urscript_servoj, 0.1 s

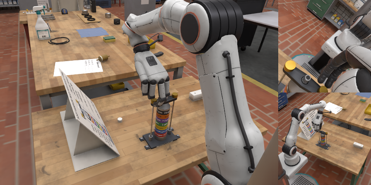R joints -3 26 85 -55 135 123, 520 -13 249, 0 0 -100, -98 -18 0, 30, tips 21 41 177, 34 92 178, 9 92 178, -14 57 94, -30 55 85. Torso joints 505. Base. Camera -100 295 725, 78 -30 -55, -34 -94 3
servoj([-0.0532, 0.4457, 1.4819, -0.9537, 2.3495, 2.1407])
rq_move(199)
set_thumb([0.021, 0.041, 0.177])
set_index([0.034, 0.092, 0.178])
set_middle([0.009, 0.092, 0.178])
set_ring([-0.014, 0.057, 0.094])
set_little([-0.030, 0.055, 0.085])
set_torso([0.505])
set_base([0.000, 0.000, 0.0000])

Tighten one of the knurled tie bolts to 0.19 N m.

servoj([-0.0543, 0.4477, 1.4794, -0.9590, 2.3535, 2.1317])
set_index([0.033, 0.093, 0.178])
set_middle([0.009, 0.093, 0.178])
set_ring([-0.014, 0.057, 0.093])
